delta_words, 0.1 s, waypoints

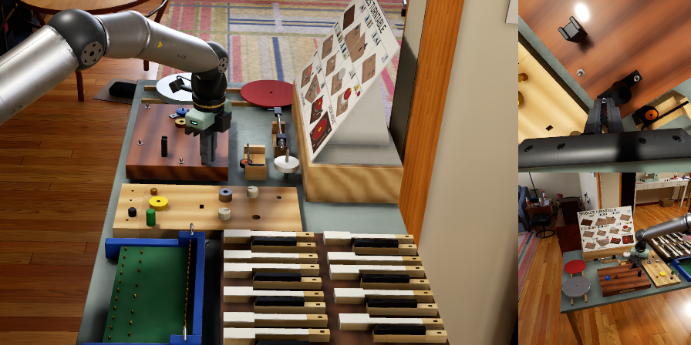R -69 847 1476, 1 100 0, 50 0 87, 7. Base. Camera 1673, 2 51 86, 100 -5 0

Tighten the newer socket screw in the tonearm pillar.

R left 4 near 2 cw 38 close 7 B500500500
